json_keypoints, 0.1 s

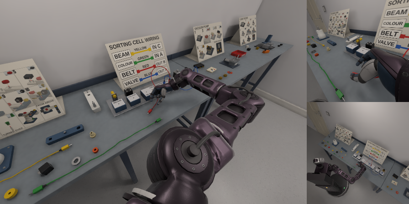R 236 -486 79, 16 69 -70, 97 -22 0, 16, tips 13 20 104, 13 59 105, 6 37 62, -9 34 55, -18 33 50. Base. Head -68 44. Camera 80 -80 497, 27 -66 -70, -93 -38 0
{"arm": {"points": [216.6, -568.9, 163.6, 218.7, -481.8, 79.2, 253.4, -489.8, 79.4], "thumb": [12.9, 19.7, 104.1], "index": [12.7, 58.9, 105.1], "middle": [5.6, 36.9, 61.9], "ring": [-8.7, 34.1, 55.1], "little": [-17.8, 33.2, 49.7]}, "base": [0.0, 0.0, 0.000], "head": [-1.186, 0.768]}

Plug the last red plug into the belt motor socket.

{"arm": {"points": [212.3, -570.3, 135.7, 213.7, -483.6, 50.8, 248.4, -491.4, 50.9], "thumb": [13.1, 19.3, 104.4], "index": [12.6, 58.7, 105.1], "middle": [5.6, 37.0, 62.6], "ring": [-8.7, 34.1, 54.6], "little": [-17.6, 33.2, 49.8]}}
